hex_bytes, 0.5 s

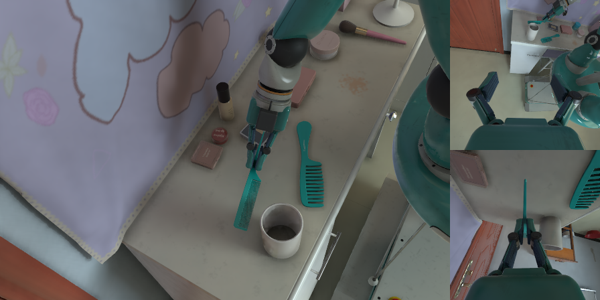R -16 704 422, -28 86 -43, 95 19 -24, 5. L 350 465 -42, -62 58 52, 53 -18 83, 96. Camera 796, -9 84 54, 99 11 0

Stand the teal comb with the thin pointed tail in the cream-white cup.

6F76C75C39299133DAFFD800800800800800800000
